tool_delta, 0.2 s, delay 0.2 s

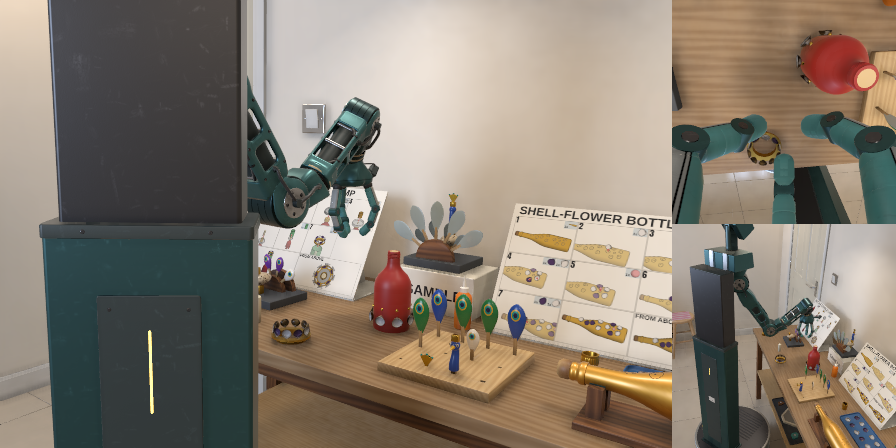R 37 211 1256, 7 100 -3, 37 -6 -93, 34, tips 0 -25 152, 22 13 152, -22 13 153. Base. Camera 424, 0 16 99, 100 -2 0

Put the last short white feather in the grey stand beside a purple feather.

R553586500505504504501t500500501i501500501m500500500 B500500500
